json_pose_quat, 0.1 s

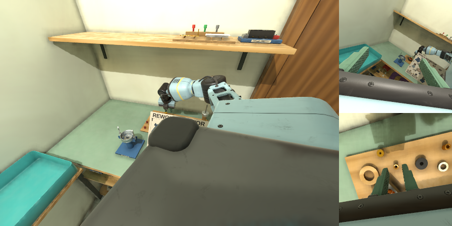R 437 -694 83, 6 -30 -95, -98 -22 0, 29. L 273 349 471, 62 -78 -7, -75 -62 21, 110. Base. Head -61 39. Camera 85 -75 631, 38 -68 -63, -87 -49 0
{"right": {"position": [0.437, -0.694, 0.083], "rotation": [0.100, 0.771, -0.617, 0.122], "gripper": 0.029}, "left": {"position": [0.273, 0.349, 0.471], "rotation": [0.360, 0.688, -0.244, 0.581], "gripper": 0.110}, "base": [0.000, 0.000, 0.000], "head": [-1.063, 0.676]}

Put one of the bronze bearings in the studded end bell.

{"right": {"position": [0.438, -0.692, 0.073]}, "left": {"position": [0.274, 0.349, 0.470]}}
